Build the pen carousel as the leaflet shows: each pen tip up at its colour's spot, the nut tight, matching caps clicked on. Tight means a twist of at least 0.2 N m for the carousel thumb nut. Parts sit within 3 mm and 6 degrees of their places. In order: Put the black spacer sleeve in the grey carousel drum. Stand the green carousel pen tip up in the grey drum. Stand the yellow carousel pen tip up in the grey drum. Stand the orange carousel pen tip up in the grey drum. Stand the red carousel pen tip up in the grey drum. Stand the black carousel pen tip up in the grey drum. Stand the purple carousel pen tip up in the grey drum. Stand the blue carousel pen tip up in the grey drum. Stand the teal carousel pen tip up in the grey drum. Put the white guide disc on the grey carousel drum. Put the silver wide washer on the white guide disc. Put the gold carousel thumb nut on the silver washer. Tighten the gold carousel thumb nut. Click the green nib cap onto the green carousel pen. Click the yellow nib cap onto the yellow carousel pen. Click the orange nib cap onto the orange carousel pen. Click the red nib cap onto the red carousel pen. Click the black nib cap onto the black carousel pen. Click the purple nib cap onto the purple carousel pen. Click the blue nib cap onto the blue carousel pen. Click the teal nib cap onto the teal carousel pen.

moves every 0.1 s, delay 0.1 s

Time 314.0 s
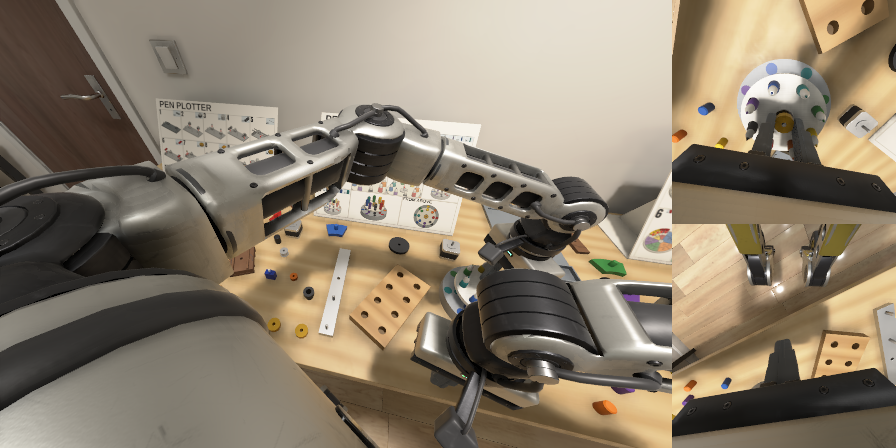C545 R539599267500600500410500543000e603523242 L581605308500600500497500600024e511534321 E540545

hold
hold
L500501500500499500510
L500500500500499500509
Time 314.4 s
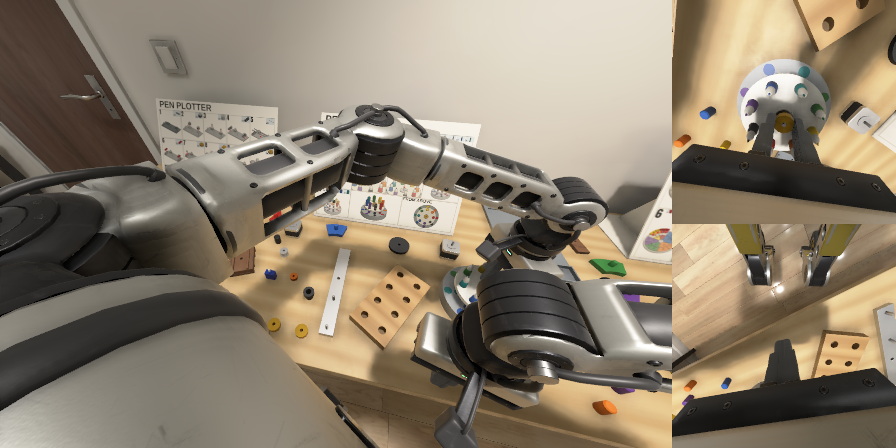C545 R539599267500600500410500543000e603523242 L581605308500600500498500600025e511534321 E540545

L500500500
hold
L500500500500488500500
L500500500500468500500
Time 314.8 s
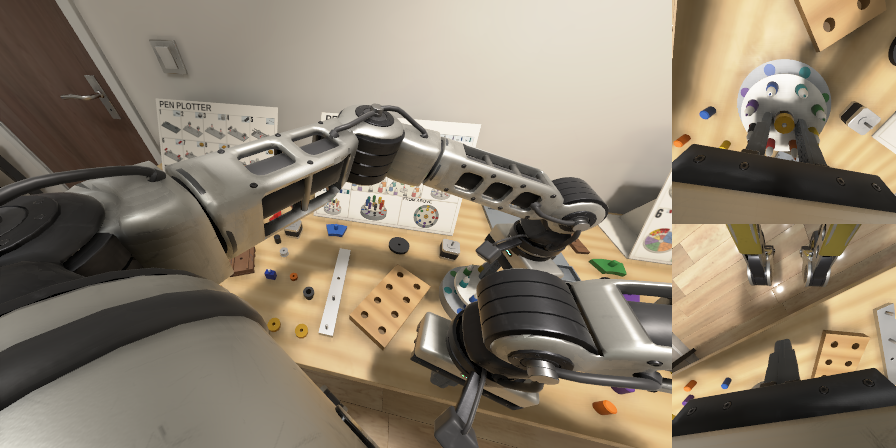C545 R539599267500600500410500543000e603523242 L581605308500600500496500600033e511534321 E540545

L500500500500452500500
L500499500500447500500
L500500500500447500500
L500500500500446500500
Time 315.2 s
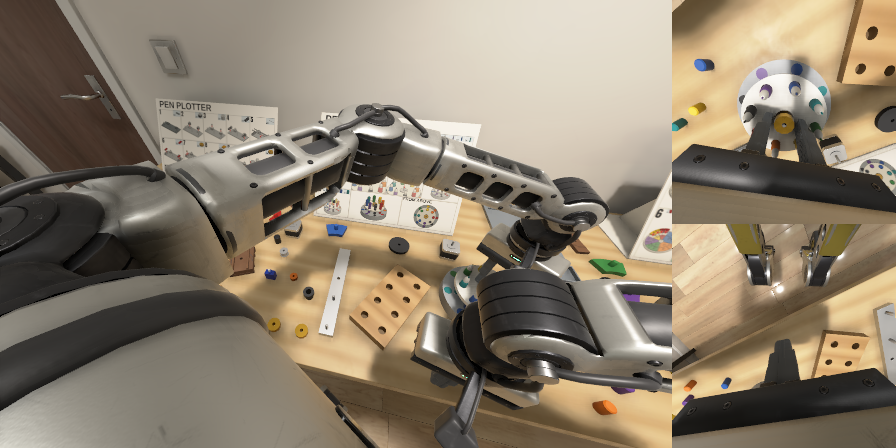C545 R539599267500600500410500543000e603523242 L581605308500600500434500575033e511534321 E540545

L500500500500446500500e502496499
L500500500500446500500
L500500500500447500500
L500500500500447500500
